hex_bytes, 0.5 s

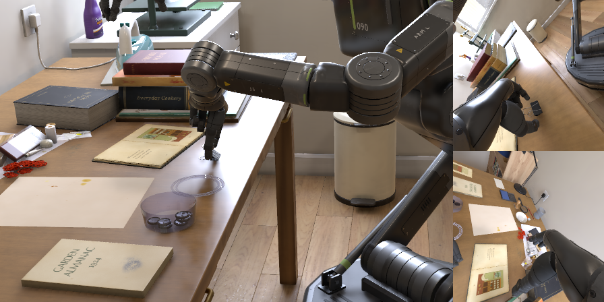R -199 268 1556, 0 100 0, -84 0 -54, 96, tips 15 -12 123, 21 106 124, 4 106 125, -13 107 122, -28 104 102. L -61 530 1432, -17 99 2, -16 0 -99, 31, tips 15 -15 124, 15 -78 125, 6 -44 74, -10 -40 66, -21 -39 60. Camera 1306, -2 35 94, 100 6 0

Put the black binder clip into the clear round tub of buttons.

800800800800800800000800800800800800800800800800800800800800800800810804863800800800AE9800800800800800800800800800800800800800800800
